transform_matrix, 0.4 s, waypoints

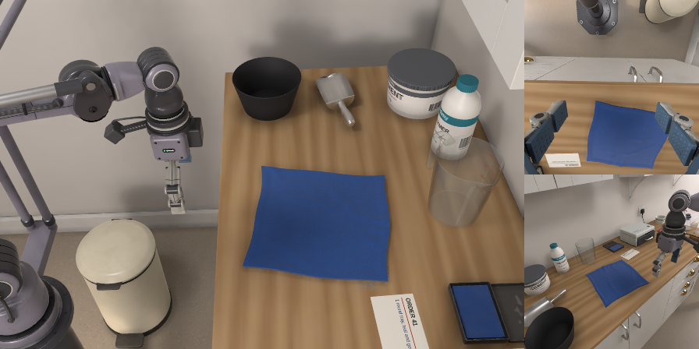R 300 129 1084, 0 0 -100, 0 100 0, 106. Camera 449 -498 1761, -1 69 -72, 100 -2 -4
matrix: -1.000 0.000 0.001 0.300 0.000 1.000 0.000 0.129 -0.001 0.000 -1.000 1.084; gripper: 0.106

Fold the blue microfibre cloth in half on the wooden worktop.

matrix: -1.000 0.018 0.001 0.313 0.018 1.000 0.000 0.145 -0.001 0.000 -1.000 1.077; gripper: 0.066
